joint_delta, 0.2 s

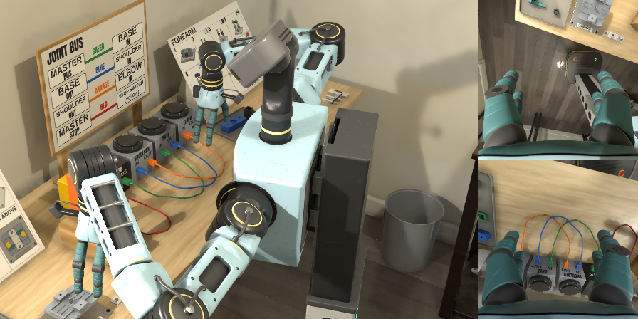R joints 51 112 -50 131 101 -83 -60, 309 -406 185, 1 -2 -100, 10 99 -2, 112, tips 18 -66 131, 19 66 132, -19 65 132, -19 -65 131. L joints 114 88 -79 130 -65 116 -43, 302 329 312, 0 0 -100, 0 -100 0, 112, tips 19 66 131, 19 -66 131, -19 -66 131, -19 66 131. Torso joints 683. Base. Camera -185 1251 1221, 20 -81 -55, -97 -25 2

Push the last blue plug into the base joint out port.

R507507505512516493497500t500500500i500501500m500501500r500499500 B500500500
